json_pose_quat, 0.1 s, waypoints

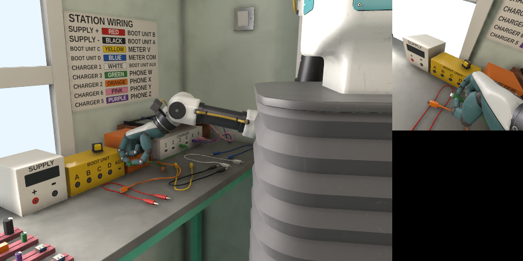R 479 -248 59, 21 32 -92, 94 -33 10, 2, tips 18 34 107, 18 56 109, 7 45 62, -10 43 56, -22 42 51. Base. Camera 169 580 361, 14 -96 -23, -99 -15 0
{"arm": {"position": [0.479, -0.248, 0.059], "rotation": [0.068, -0.793, -0.577, -0.184], "gripper": 0.002, "thumb": [0.018, 0.034, 0.107], "index": [0.018, 0.056, 0.109], "middle": [0.007, 0.045, 0.062], "ring": [-0.010, 0.043, 0.056], "little": [-0.022, 0.042, 0.051]}, "base": [0.000, 0.000, 0.000]}

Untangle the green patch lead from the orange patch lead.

{"arm": {"position": [0.479, -0.269, 0.024], "rotation": [0.043, -0.806, -0.570, -0.153], "gripper": 0.001, "thumb": [0.019, 0.043, 0.102], "index": [0.021, 0.047, 0.102], "ring": [-0.010, 0.044, 0.056], "little": [-0.021, 0.041, 0.051]}}
